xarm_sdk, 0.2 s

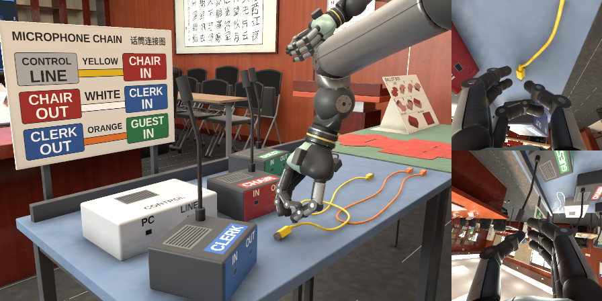R 692 -109 1157, 66 45 -60, -69 68 -25, 4, tips 0 -12 145, 23 10 147, 0 10 147, -23 10 147. L 522 383 832, 24 22 -95, -89 45 -12, 19, tips 0 4 142, 23 -34 147, 0 -33 147, -23 20 112. Base. Camera 304 1112 1135, 44 -87 -22, -89 -45 0
right.set_servo_cartesian([691.7, -109.3, 1157.1, -157.4, 49.3, -117.1])
right.set_gripper_position(29)
right.move_thumb(0.0, -12.1, 144.8)
right.move_index(23.0, 9.9, 146.8)
right.move_middle(0.0, 9.9, 146.8)
right.move_ring(-23.0, 9.9, 146.8)
left.set_servo_cartesian([521.7, 383.3, 832.3, -173.0, 17.3, -114.8])
left.set_gripper_position(129)
left.move_thumb(0.0, 4.2, 141.6)
left.move_index(23.0, -34.2, 146.6)
left.move_middle(0.0, -32.7, 146.8)
left.move_ring(-23.0, 19.9, 111.6)
base.move(0.0, 0.0, 0.0)

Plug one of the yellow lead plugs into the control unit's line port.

right.set_servo_cartesian([691.7, -109.2, 1157.1, -157.4, 49.3, -117.1])
right.move_thumb(0.0, -12.1, 144.9)
right.move_index(23.0, 10.2, 146.9)
right.move_middle(0.0, 10.2, 146.9)
right.move_ring(-23.0, 10.2, 146.9)
left.set_servo_cartesian([521.7, 383.3, 832.3, -173.0, 17.4, -114.8])
left.set_gripper_position(153)
left.move_thumb(0.0, 2.5, 140.9)
left.move_index(23.0, -34.6, 146.7)
left.move_middle(0.0, -37.4, 146.7)
left.move_ring(-23.0, 19.8, 112.2)
